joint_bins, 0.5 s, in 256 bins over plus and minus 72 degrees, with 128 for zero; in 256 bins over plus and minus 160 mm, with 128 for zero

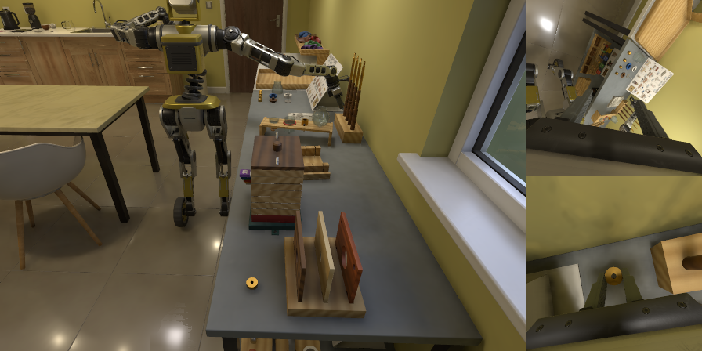R joints 135 122 -126 52 -124 59 -146, 76 -828 73, 0 -42 -91, -100 0 0, 27. L joints 89 49 -74 93 -53 76 59, 455 104 365, -8 -72 -68, 28 -68 68, 75. Torso joints 435. Base. Camera -1552 -400 653, 84 1 -55, 1 -100 0

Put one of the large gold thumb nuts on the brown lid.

103 126 170 148 135 160 107 0 128 128 128 128 128 128 128 174 128 128 128 128
